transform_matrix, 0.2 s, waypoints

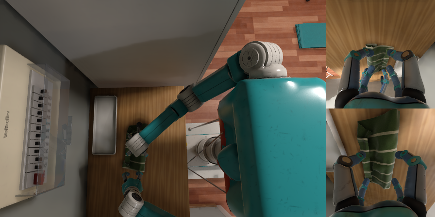R 455 -49 66, 10 -1 -99, -63 77 -7, 86, tips 0 -49 123, 49 0 123, 0 50 123, -49 0 123. L 478 100 101, 10 -29 -95, 73 67 -13, 44, tips 0 29 123, 29 0 123, 0 -29 123, -29 0 123. Base. Camera 337 -31 1111, -1 -18 -98, -100 5 0
right matrix: -0.771 -0.628 0.103 0.455 -0.633 0.774 -0.010 -0.049 -0.074 -0.073 -0.995 0.066; gripper: 0.086; thumb: 0.000 -0.049 0.123; index: 0.049 0.000 0.123; middle: 0.000 0.050 0.123; ring: -0.049 0.000 0.123
left matrix: -0.678 0.729 0.098 0.478 0.680 0.672 -0.293 0.100 -0.280 -0.132 -0.951 0.101; gripper: 0.044; thumb: 0.000 0.029 0.123; index: 0.029 0.000 0.123; middle: 0.000 -0.029 0.123; ring: -0.029 0.000 0.123
base: 0.000 0.000 0.000

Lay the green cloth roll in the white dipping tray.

right matrix: -0.772 -0.630 0.087 0.442 -0.633 0.774 -0.009 -0.032 -0.062 -0.062 -0.996 0.065; thumb: 0.000 -0.050 0.123; index: 0.050 0.000 0.123; ring: -0.050 0.000 0.123
left matrix: -0.678 0.729 0.098 0.478 0.680 0.672 -0.293 0.099 -0.280 -0.132 -0.951 0.101; thumb: 0.000 0.028 0.123; index: 0.030 0.000 0.123; middle: 0.000 -0.030 0.123
